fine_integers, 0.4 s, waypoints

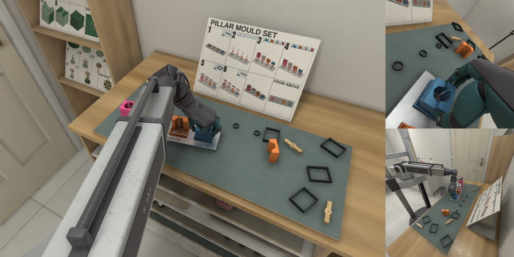R 582 282 69, -2 1 -100, 49 -87 -2, 51, tips 15 13 122, 24 79 123, 7 79 123, -8 28 65, -17 31 57. Base. Camera 158 -107 710, 46 49 -74, 70 -71 -3
58168,28225,6936,-30281,-7855,222,5072,1530,1317,12224,2409,7897,12284,676,7880,12304,-790,2781,6496,-1676,3099,5673,0,0,0

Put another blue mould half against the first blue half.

58194,28254,5841,-30278,-7858,207,4949,1530,1210,12226,2402,8016,12288,660,7989,12306,-785,2695,6496,-1627,3060,5823,10,0,0
